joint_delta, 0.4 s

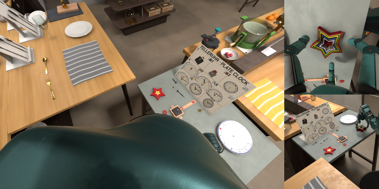R joints 55 -4 121 -12 -79 -163, 250 -282 52, 1 0 -100, -28 96 0, 110, tips 0 -74 153, 50 29 153, -51 29 153. Torso joints 751. Base. Camera 90 24 777, 44 18 -88, 38 -93 0

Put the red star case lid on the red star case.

R493511537503454488502t500505500i503502500m497502500 B500500500
